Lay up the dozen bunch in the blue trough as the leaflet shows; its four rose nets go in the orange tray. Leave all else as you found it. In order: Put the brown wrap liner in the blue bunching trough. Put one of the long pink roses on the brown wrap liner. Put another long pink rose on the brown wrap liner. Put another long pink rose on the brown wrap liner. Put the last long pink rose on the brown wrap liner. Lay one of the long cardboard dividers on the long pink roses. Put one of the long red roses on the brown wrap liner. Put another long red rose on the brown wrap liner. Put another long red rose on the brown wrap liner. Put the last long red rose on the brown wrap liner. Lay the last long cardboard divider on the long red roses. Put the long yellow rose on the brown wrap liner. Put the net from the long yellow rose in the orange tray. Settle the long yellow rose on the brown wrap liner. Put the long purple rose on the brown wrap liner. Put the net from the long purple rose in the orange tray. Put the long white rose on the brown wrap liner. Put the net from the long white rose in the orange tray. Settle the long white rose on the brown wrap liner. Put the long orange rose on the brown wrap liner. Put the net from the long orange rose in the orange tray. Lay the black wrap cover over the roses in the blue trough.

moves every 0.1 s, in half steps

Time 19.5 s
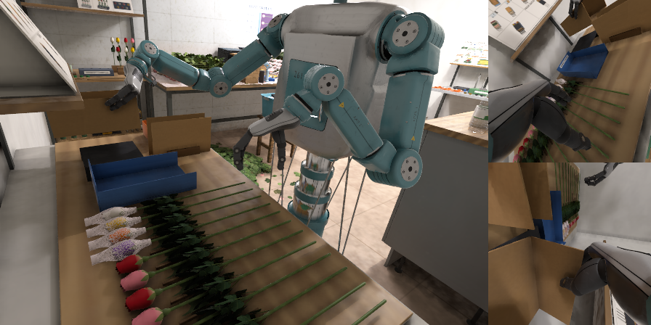C526 R405556446436564458555500416000t515539623i521551625m502549624e476546521 L514569389498600495600502505080t515500625i521406625m504405626e594566393

R563500411 L499518471496538501500t500493500i500504500m500505500
R563500411 L499518473496538501500t500496500i500505500m500505500
R564502413 L499518473496536501500t500492500i500509500m500505500
R562504413 L499518471498536501500t500497500i500504500m500505500
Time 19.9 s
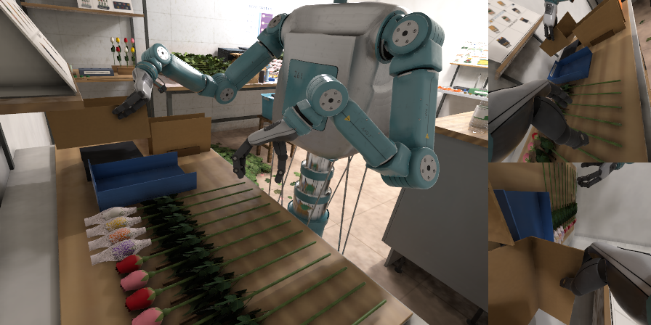C526 R419556428436564458555500417000t515539623i521551625m502549624e481550512 L514573383496600493597502478066t515494625i521414626m504412626e599563386

R561502411 L499516471498538501500t500493500i500504500m500509500
R560498408e505496464 L497516472497538503500t500497500i500504500m500505500
R564500415e493488481 L497518474497538503500t500492500i500509500m500505500
R573506431e496494491 L499516473496538501500t500491500i500505500m500505500
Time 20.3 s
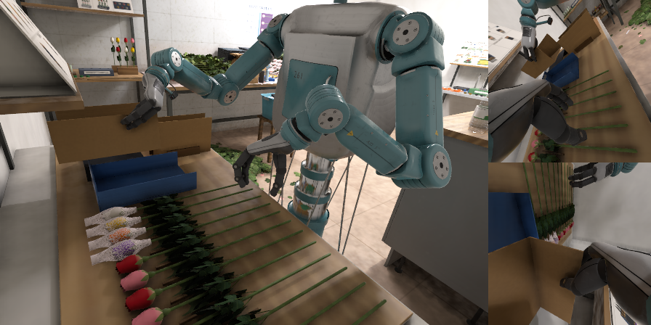C526 R431556411436564458555500417000t515539624i521551625m502549624e483550505 L514576378493600493589503454056t515489625i521418626m504418626e600559380

R584510451e508506498 L499516473496538501500t500490500i500507500m500510500
R594514473t503532484i498476487e512516513 L499516473496538501500t500496500i500505500m500506500
R595518492e520522520 L497518474496536501500t500495500i500506500m500506500
R585520500 L496520470496536501500i500506500m500506500
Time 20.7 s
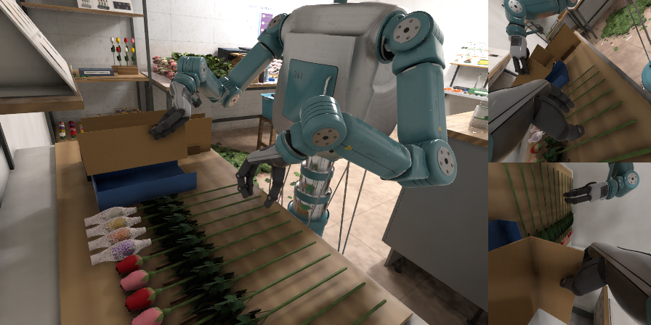C526 R450559404436564458555500416000t515539624i521551625m502549624e485553507 L514579372491599492573501431040t516481625i521426626m504426626e597555375

R566516501 L495526466496534501500t500496500i500506500
R546510500 L497532466496530499500t500495500i500506500m500506500
R525504502 L496532468498522499500t500495500i500505500
L497530474t500497499i500503499m500502499
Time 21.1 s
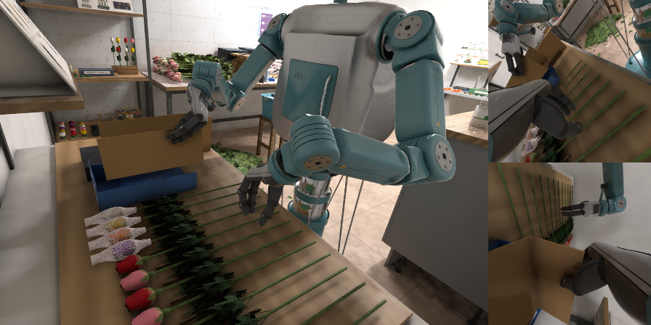C526 R461562405436564457555500417000t515539624i521551625m502549624e490556508 L513586364489599493555500417026t516474625i521434626m504434626e593552371

L498522484t500489497i500508498m500504498
R500500500 L500510492498500501500t499498500i500501500m500501500
Rt502532483 Li500499501
hold
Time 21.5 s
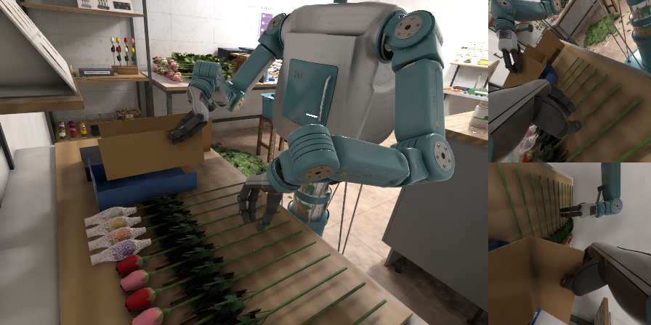C526 R461562405436564457555500417000t515539624i521551625m502549624e490557508 L513588363489599492555499416021t515471624i521436625m504435625e592551371

Lt500501500m500499500
R498504499501496502500
R494512500497490505500
R490518501495486505500
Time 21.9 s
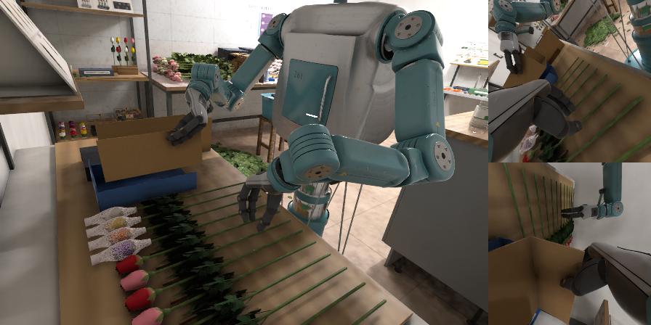C526 R460563405436562455558500419000t515539623i521551625m502549624e490556509 L513588363489599492555499417022t515471624i521435626m504434625e592551371

R488522503495486505500
R488524501495490505500
R492526502499494502500
R496528501
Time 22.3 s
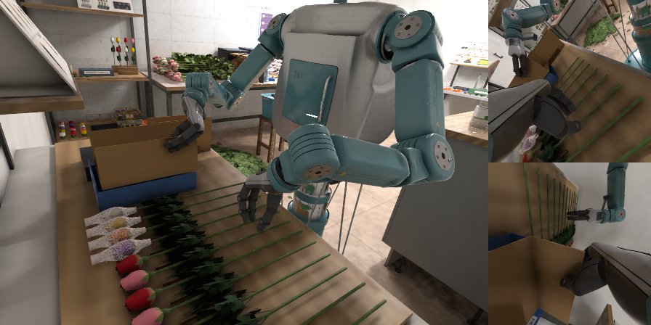C526 R458568405438559448564500423000t515539623i521551625m502549624e488556513 L513588363489599492555499417022t515471624i521435626m504434625e592551371

R499534498503500503500t501532484i498475486
R500540494505500505500
R500542492505500505500
R497538490505500503500
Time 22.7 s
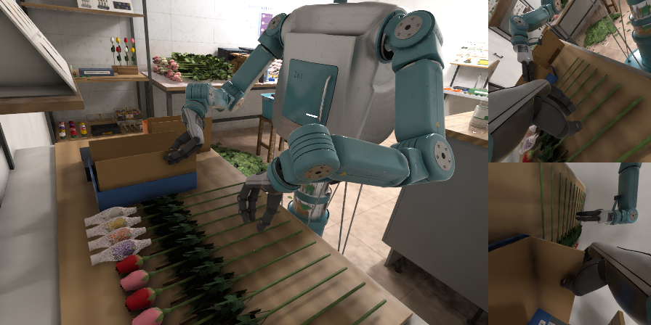C526 R458576404437559450564503423000t515539624i521551625m502549624e490557512 L513588363489599492555499417022t515471624i521435626m504434625e592551371

R495528489505500503500
R494516491t500519493i499486494m502494497
R495506495502500501500t500502500i500499500m500499500
Rt500499500i500501500m500501500
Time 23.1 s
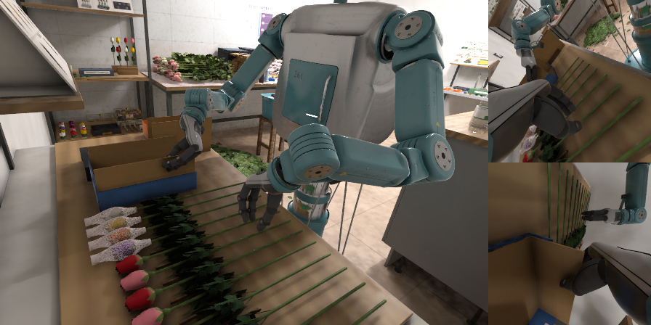C526 R457580402436560451564506424000t515538624i520552626m503550625e490557510 L513588363489599492555499417022t515471624i521435626m504434625e592551371

Rt500499500i500501500m499502500
Rt500499499i500502499m500502499
Rt500498499i500502499m500503499
Rt500492500i500512500m500511500
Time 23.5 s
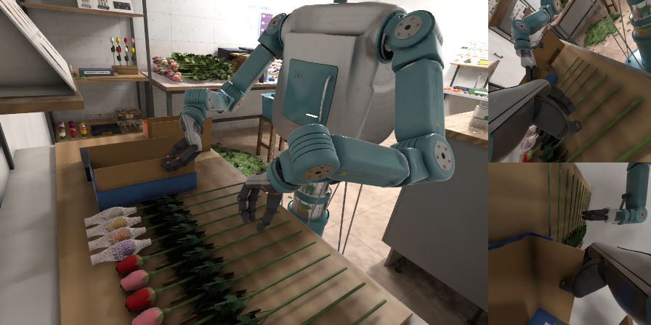C526 R457580402436560451564507424003t515535623i520554625m502553624e490557510 L513588363489599492555499417022t515471624i521435626m504434625e592551371

Rt500486501i500515500m500514501
Rt500490501m501513501
Rt500496500
Rm501503500
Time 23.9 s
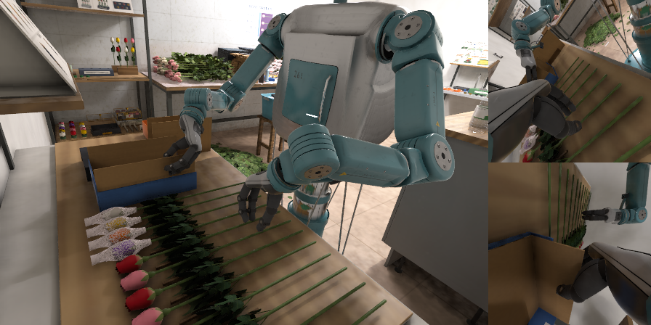C526 R457580402436560451564507424028t515525624i520569625m503568625e490557510 L513588363489599492555499417022t515471624i521435626m504434625e592551371

Ri501500500m501501500
R502482501 L498512501
R505460505 L498526499t500499500i500501500m500501500
R506442507 L497536497501502502500t500497499i500503499
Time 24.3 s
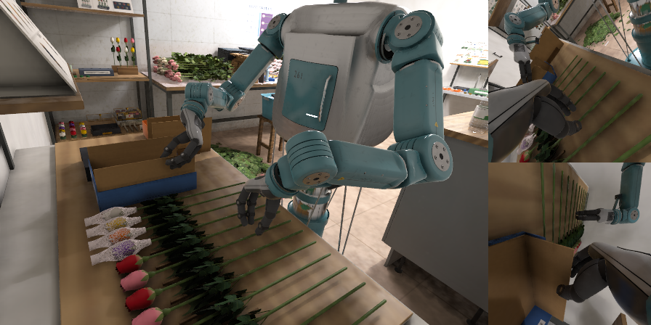C526 R458574403436559451564507424028t515525624i521569625m504568625e489556510 L512592363489599492555499416021t515471624i521436626m504435625e592552372

R506434507 L497540497t500499500i500502500
R503444503e492492492 L497532497t500498500i500502500
R503462503 L497520497t501493499i500505499m500502499
R504480501 L498510499t500498500i500504500m500504500
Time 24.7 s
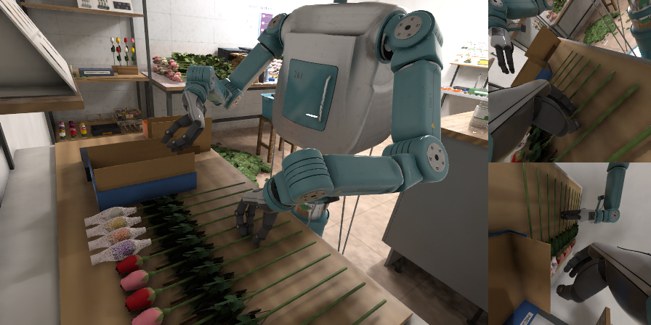C526 R458564404436560451564507424028t515525624i521568625m504568625e487554509 L512598362488599492554500416014t516467624i521440625m504436625e591553373

L500506500t500497500i500505500m500504500
Lm500504501
L502502499t500498501i500505500m500504500
Lt500497501i500505500m500505500
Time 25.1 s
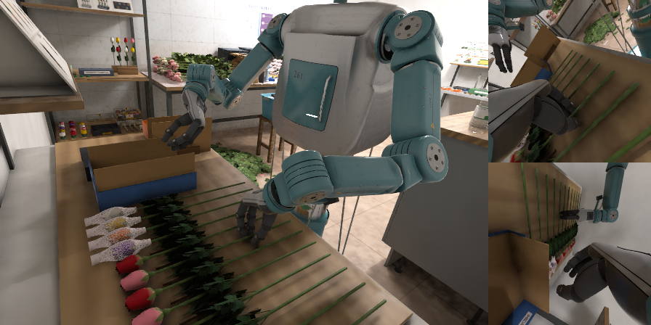C526 R459564404436560451564507424028t515525624i521568625m504568625e487554509 L512598362488599492554500416007t515465624i521444626m504441625e591553373

L500502500t500497500i500505500m500505500
Lt500495500i500505500m500505500
Lt500495500m500505500
Lt500499499m500501499
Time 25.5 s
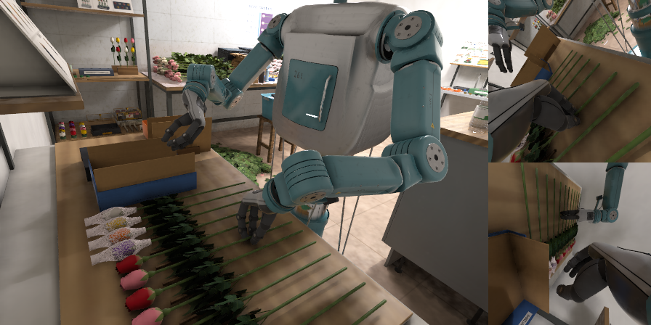C526 R459564404436560451564507424028t515525624i521568625m504568625e487554509 L512598362488599492554500416000t515462625i521448626m504447626e591553373

Lt501491496i499507497m500502498
Lt501484493i499511495m500504497
R499498498 Lt502481492i499513494m500505497
Lt501487495i499508496m500503498
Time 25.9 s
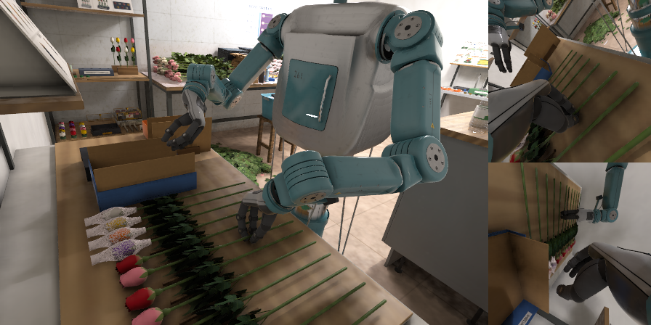C526 R459563403436560451564507424028t515525624i521568625m504568625e487554509 L512599362488599492554500416000t515459623i522451625m504448624e591553373

Lt501490496i499506497m500503499
Lt501490497
hold
R504502507 L500494500499500502500
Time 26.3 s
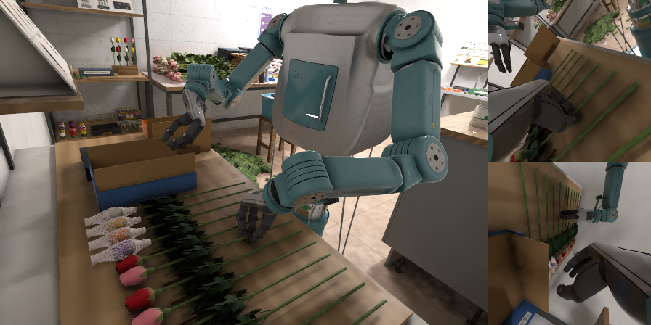C526 R459563403436560451564507424028t515525624i521569625m504568625e487554509 L512599362488599492554500416000t515459623i521451624m504448624e591553373

R512506524499502502500 L502478501496500507500
R522514546495502505500 L502458501490500515500
R532522568493502506500 L501440502486500524500i499508497e536508503
R538526583494502508500 L499432502483500529500t502496499i499505499m501500500
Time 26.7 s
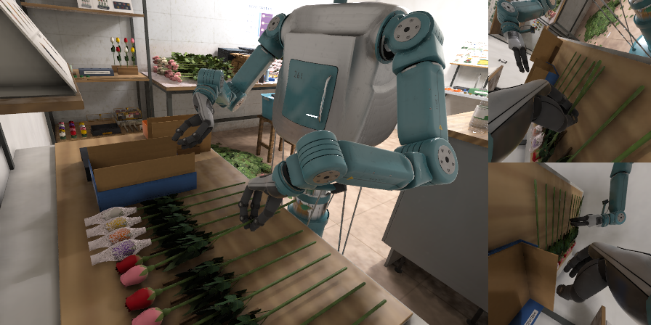C526 R464567415433556450563506422028t515525624i521568625m504568625e490558519 L512589362475595484555500416000t514457623i521450625m504449624e596554373

R542530588492502510500 L494436502481502530500i499506498
R545530592492502510500m500501500 L491442498480502532500
R545528594492504508500 L489448497480500532500m500501500
R545526592492504508500e567498606 L489450499481500532500t502494498
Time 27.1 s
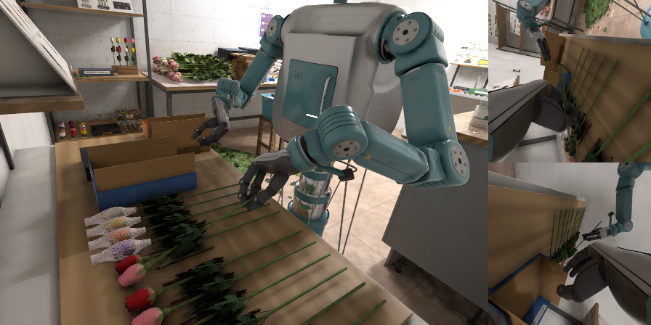C526 R472572432429549449561506421028t515525624i521568625m504569625e501562543 L509577361457586472554500416000t514458623i521451625m505449624e604555375

R542526590492502510500e571488603 L492452500481502532500
R544528588494502510500e572476601 L498454509480502532500
R546528587494504510500 L503456528481500530500
R544528588492504510500 L497460552484500527500
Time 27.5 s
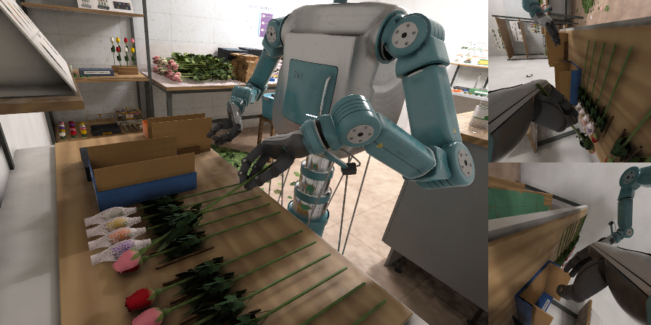C526 R481577451425541448559505420028t515525624i521568625m504569625e516557565 L508567363439569461554499416000t514458623i521450625m505449624e611557379

R542532588492502510500 L481468575490500517500e496526538
R536530588492502510500t500499500 L464476590494500510500e467530540
R520524592492504510500 L455480595497500505500e449530540
R501518589492504510500 L454480593497500505500e441526542
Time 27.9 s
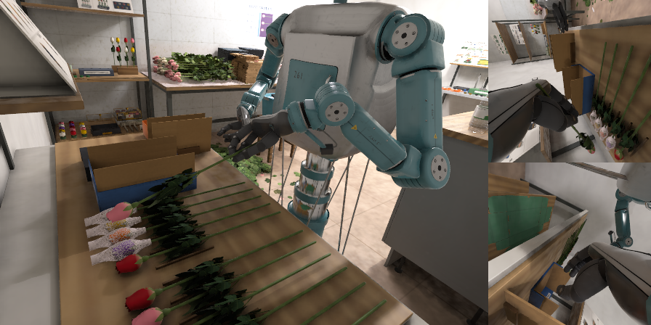C526 R488583473421531447557505418029t515525624i521568625m504569625e529544581 L500560383433560457554500416000t514458623i521450625m505449624e605563387

R480510574492504510500 L452478591497500505500e438522545
R469502554494504508500 L452480591497500505500e437520550
R472498534 L454480591
R480500520499502502500 L456478590499500504500e440504530
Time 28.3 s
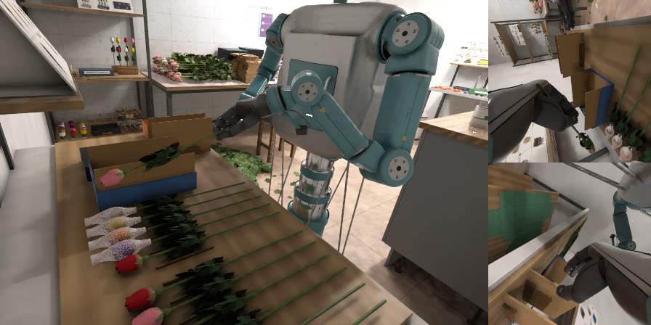C526 R482583483419526447556504417029t515524624i521568625m504569625e530535588 L490556400432558456554499416000t514458623i521450625m505449624e592567397

L456482590e443492503
R499500502 L456490584i500506498e444484490
L460494575t503491497i500507497m500502499e447480487
R500500500 L468498560t503489496i499509496e454482489
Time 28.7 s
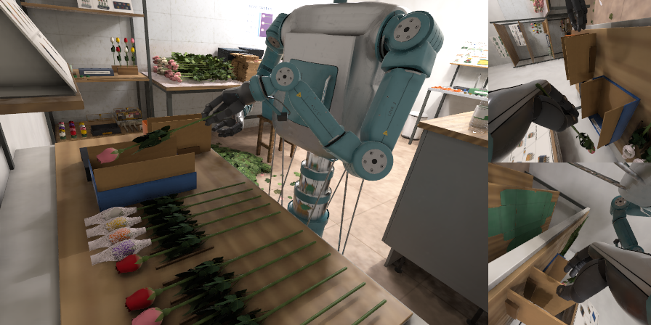C526 R481583484419525447555504417029t515524624i521568625m504569625e531535588 L480553419431557455554500416000t514458623i521451625m505449624e579564397

L478500541t503488495i499510496m500503498e467488494
L486498524t503489496e481492499
L495498512t502495499i499505498m500501500e492496500
hold
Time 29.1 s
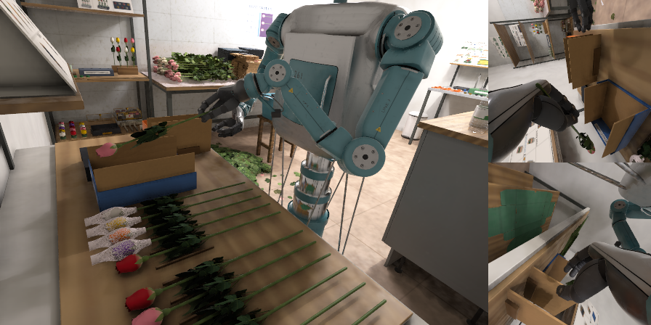C526 R481583484419525447555504417029t515524624i521568625m504569625e530535588 L477553424431557455554500416000t514458623i521451625m505449624e574562396

L500502500498502501500
Li499506498
Lt502494498
Lm500502499
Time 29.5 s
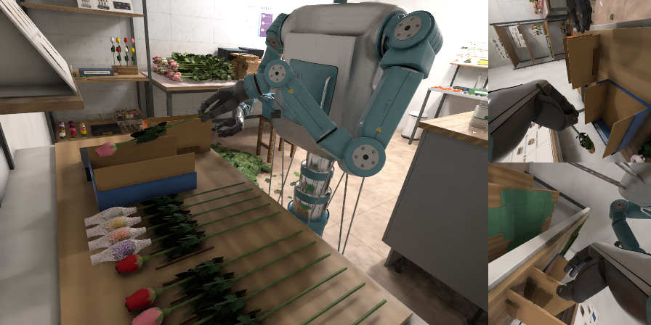C526 R481583484419525447555504417029t515524624i521568625m504569625e531535588 L477553424430556455554499416000t513458624i521451625m505449625e574562396

Lt502493498
L501500498
hold
Lm500502499
Li500507497
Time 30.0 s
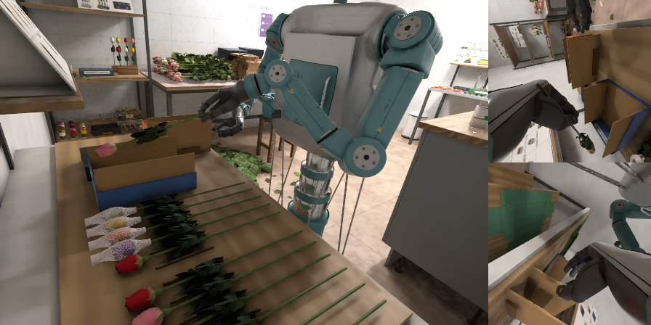C526 R481583484419525447555504417029t515524624i521568625m504569625e530535588 L477553424430556455554499416000t513458624i521451625m504449625e574562396

hold
L500502500500498500500
L504520499499496504500i499506498e517504495
L508544500498494507500e538512496
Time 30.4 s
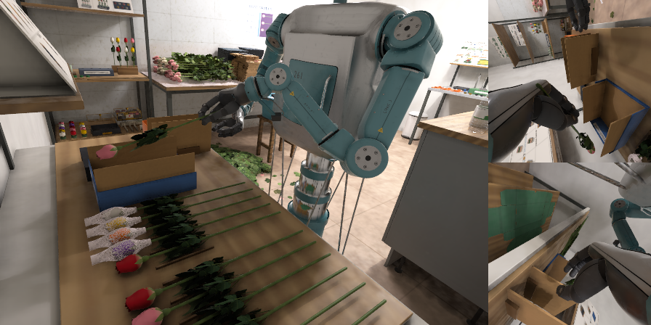C526 R481583484419525447555504417029t515524624i521568625m504569625e530535588 L478555424430555454555500416000t514458624i522451625m504449625e576563395

L506572498497496505500e550516503
L499592496m500503499e550516508
L497594495t503492497e541514508
L497586495i499507497
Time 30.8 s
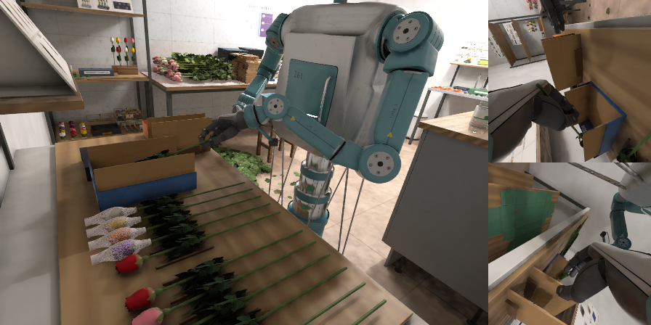C526 R481583484419525447555504417029t515524624i521568625m504569625e530535588 L478575423430554452556500417000t514458624i522451625m504449625e585566397

L497570497503502495500
L499556498507502488500
L502544499513500480500t502492498i499506498
L506536500520500472500
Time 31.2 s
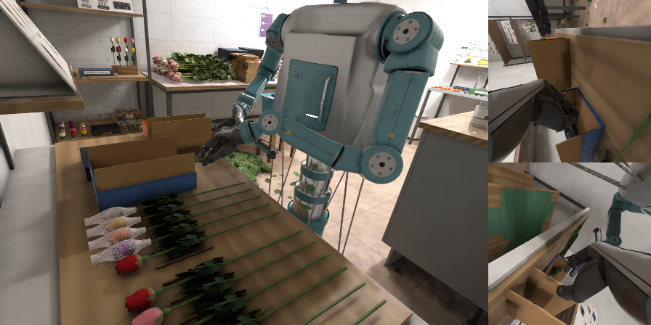C526 R481583484419525447555504417029t515524624i521568625m504569625e531535588 L478586423436564457556500417000t514458624i522451625m504450625e586566396

L506532498522502467500
L503534497522502467500i498505498
L501534498519502470500t502492497m500503499
L501530498516502473500t502494498i499503498m500502499
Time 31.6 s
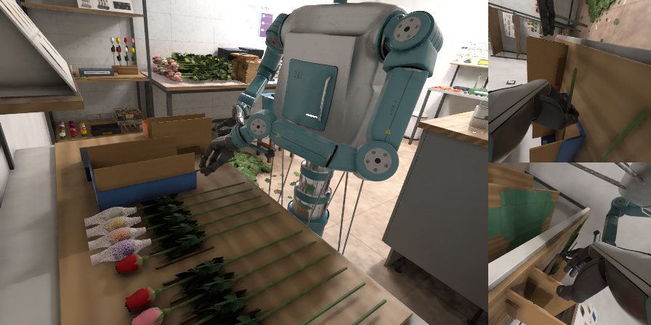C526 R481583484419525447555504417029t515524624i521568625m504569625e531535588 L479593423450581468555500416000t513458624i521450625m504450625e581563392

L501524498511502480500t503492498i499505498m500503499
L501518498509500487500
L500508500504500493500t502496498i500503498m500500499
Lt502504500i500493501m500494500
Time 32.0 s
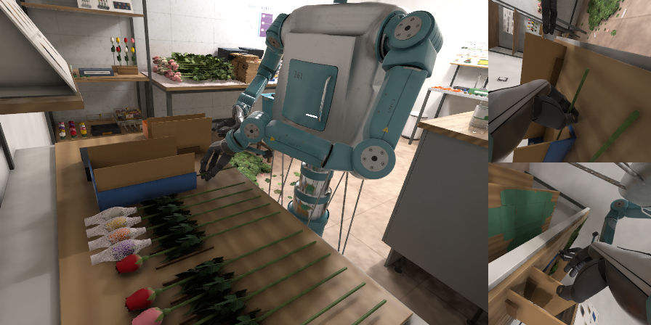C526 R481583484419525447555504417029t515524624i521568625m504569625e531535588 L480597423459587474554500416000t513457624i521449625m504450625e578562391

L499500502t502511500i500487501m500488501
Lt501511501i500489500m500490500
Lm500493500
hold
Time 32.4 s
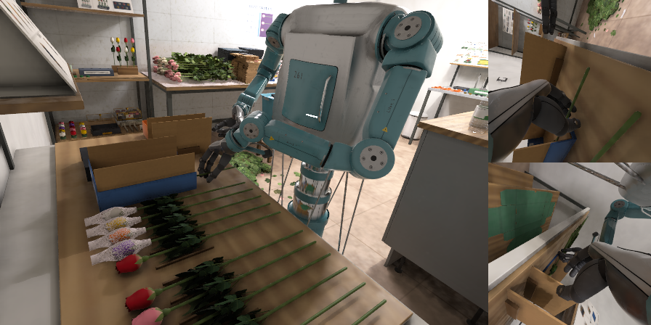C526 R481583484419525447555504417029t515524624i521568625m504569625e531535588 L480597423459588474554500416015t515468624i521438625m504438625e577562392

L500498500
L500480500
L501458498t500501500
L513444478503500497500
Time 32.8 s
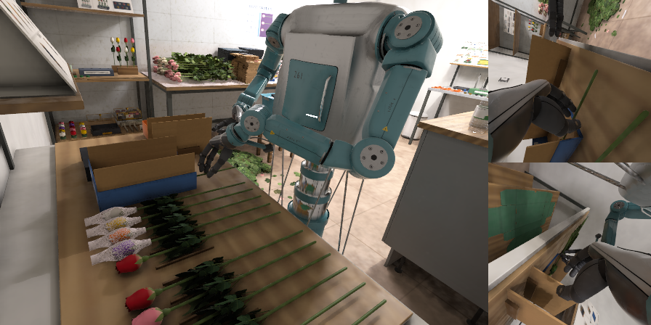C526 R481583484419525447555504417029t515524624i521568625m504569625e530535588 L480591422460588474554500416016t515469624i521437625m504437625e577561391

L528440451505500495500m500499500
L542456425506500490500e530480449
L551478410507500488500t500501500i500499500
L553492403507500488500
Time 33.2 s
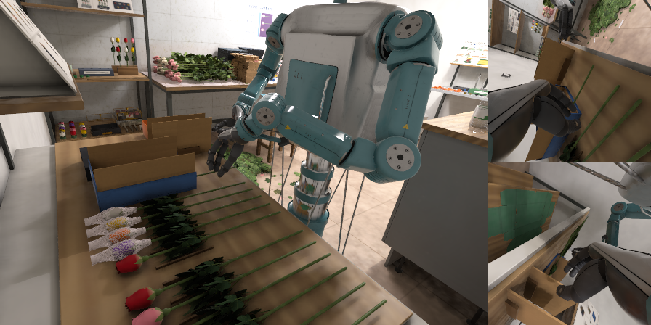C526 R481583484419525447555504417029t515524624i521568625m504569625e530535588 L490584406466591478554500416018t515469624i521437625m504436625e583557380

L551496402507500488500t500501500
L551498402507500488500
L553496401507500488500t500501500i500499500m500499500
L550498400507498486500
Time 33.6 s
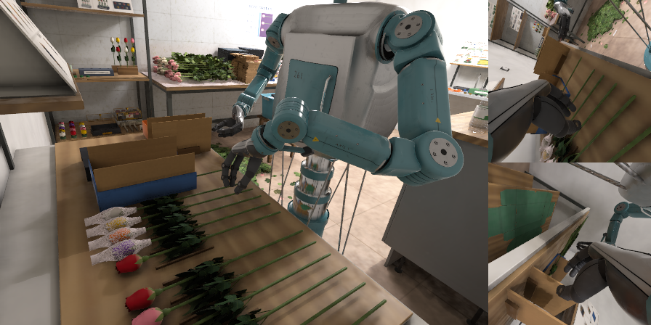C526 R481583484419525447555504417029t515524624i521568625m504569625e530535588 L500583388472595483554500416019t515470624i521436625m504436625e593550369

L548498400507498486500
L548500400507500488500
L548500400507500488500t500501500i500499500m500499500
L550498400507500488500
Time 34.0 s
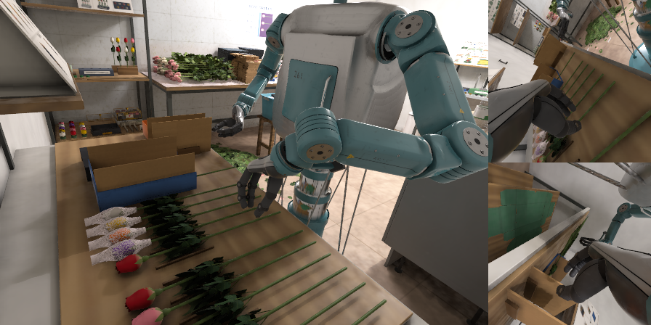C526 R481583484419525447555504417029t515524624i521568625m504569625e530535588 L513583365482598489555500416021t515471624i521435625m504435625e600543363

L551498404507500488500
L544510416506500490500
L536524433502500493500
L527530454
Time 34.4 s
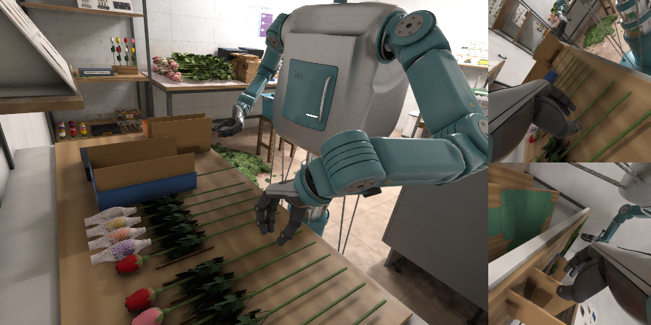C526 R481583484419525447555504417029t515524624i521568625m504569625e530535588 L522586349488599493554500416022t514471624i521435625m504435625e602539360

L517526471
L509518485499498498500
hold
hold
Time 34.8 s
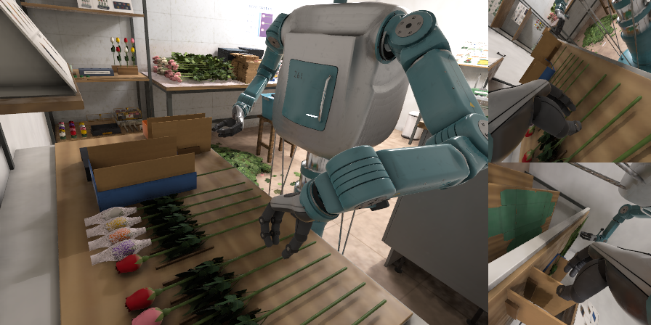C526 R481583484419525447555504417029t515524624i521568625m504569625e530535588 L524589346489599493555500417022t514471624i521435625m504435625e602539360

hold
L500500500
hold
L498510499500502500500
L498524499t501499500i500501500m500501500
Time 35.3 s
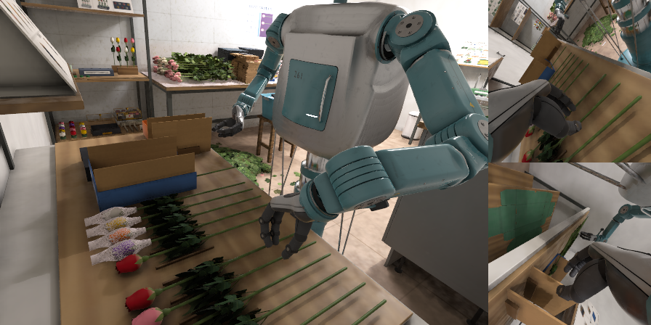C526 R481583484419525447555504417029t515524624i521568625m504569625e530535588 L524590346489599492555500416022t514471624i521435625m504435625e601539360

L495534497t501496499i500502499
L495536497t500499500i500501500
L495528497t500496500i500502500m500501500
L497520497t500501500i500499500
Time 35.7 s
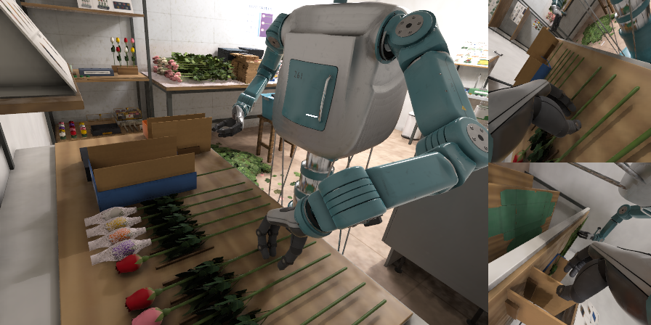C526 R481583484419525447555504417029t515524624i521568625m504569625e530535588 L523596345489599493554500416018t515469624i521436625m504436625e599541361

L499512498t500496500i500504500m500505500
Lt500496500i500504500
L500502500m500505500
L500502500t500496500i500504500m500505500
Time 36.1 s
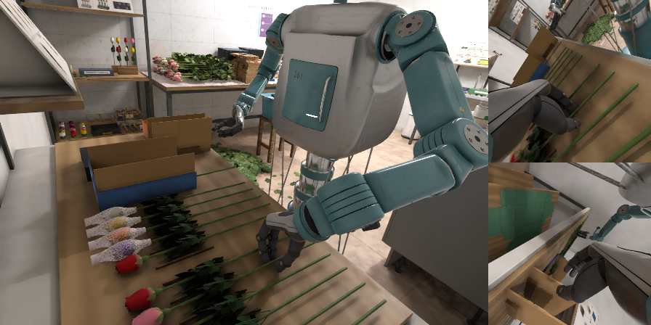C526 R481583484419525447555504417029t515524624i521568625m504569625e530535588 L523598345489599493554500416011t515466624i521440625m504440625e598541362

Lt500496500i500504500m500505500
Lt500496500i500504500m500505500
Lt500496500i500505500m500505500
Lt500496500i500505500m500505500
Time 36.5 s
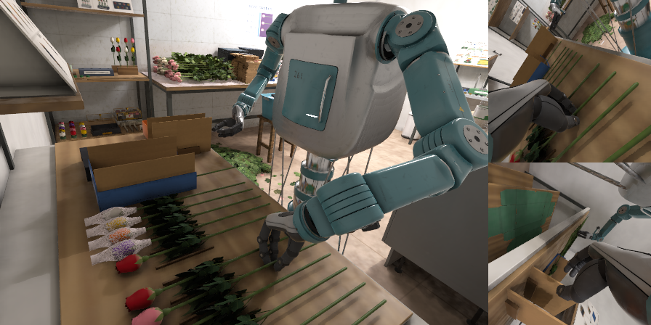C526 R481583484419525447555504417029t515524624i521568625m504569625e530535588 L523598345489599492554500416002t515462624i521444625m504445626e598542362

Lt500501500i500505500m500500499
L500486500495500505500t500494498i500503499m501503498
L502468501491500513500t501486495i499506497m501505497
L502448501487500522500t502479492i499509495m501507497
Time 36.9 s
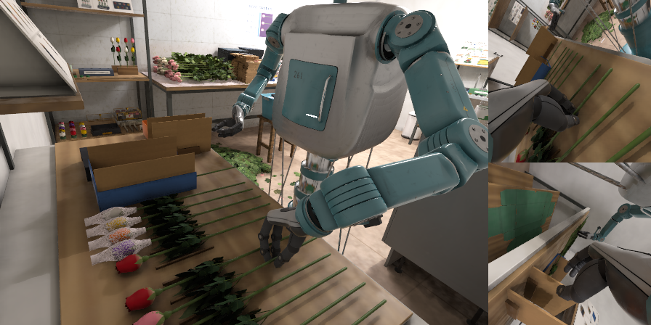C526 R481583484419525447555504417029t515524624i521568625m504569625e530535588 L523595345485598489554499416000t515460624i521448625m504447625e602541361

L499436502483500529500
L496434501481500532500t502485494m500508496
L494438500481502532500t503487494i499509496m500505498
L491442498480502532500t503486494i499510496
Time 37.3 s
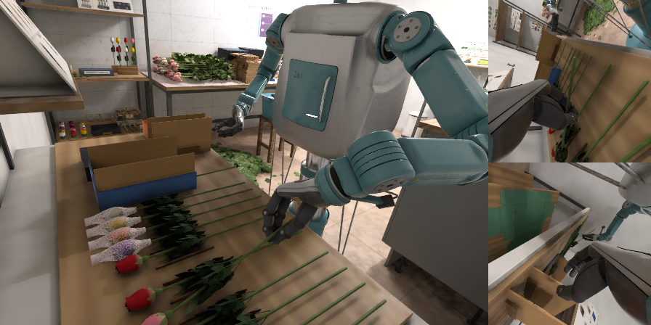C526 R481583484419525447555504417029t515524624i521568625m504569625e530535588 L521581345464590476554499416000t514455623i521448625m504450624e614538361

L489446499480502534500m500505498
L492448500480500534500
L497452503480500532500
L496458524481500530500
